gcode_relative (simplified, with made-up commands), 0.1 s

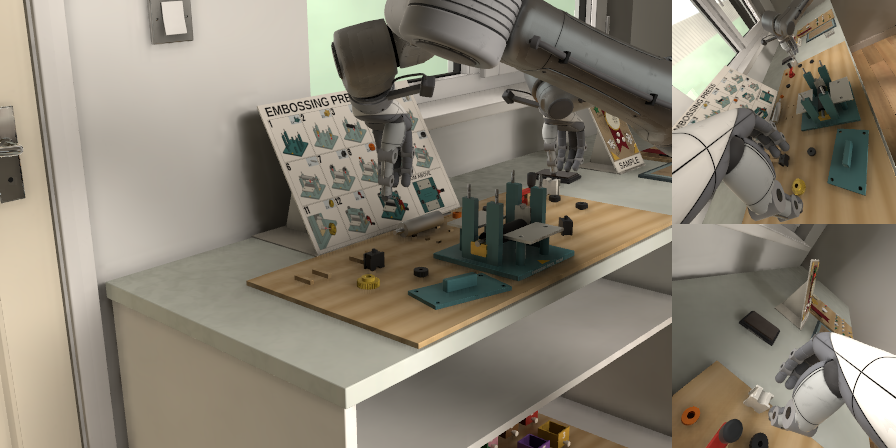R 707 -408 835, 0 0 -100, 10 -100 0, 32, tips 15 27 134, 25 75 135, 7 75 135, -11 75 131. L 569 279 956, 0 0 -100, -49 87 0, 62, tips 12 -12 134, 25 -90 136, 7 -90 135, -12 -90 131. Base. Camera -283 1229 1281, 69 -67 -29, -70 -71 -3

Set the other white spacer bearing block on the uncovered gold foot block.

T1 G91 G1 X3.7 Y0.5 Z-6.4 A0.0 B0.0 C0.0 S31.4
T2 G91 G1 X0.0 Y0.0 Z0.0 A0.0 B0.0 C0.0 S61.5
